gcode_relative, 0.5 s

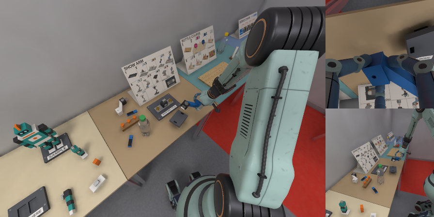R 436 -181 127, 28 14 -95, 26 94 22, 39, tips 0 -24 144, 17 12 145, -32 19 146. Base. Camera 42 188 780, 55 -18 -82, -30 -95 0

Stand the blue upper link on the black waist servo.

G91 G1 X20.5 Y104.7 Z-1.7 A24.6 B7.8 C-19.6 S23.7
M100 (thumb) 0.0 -0.1 1.0
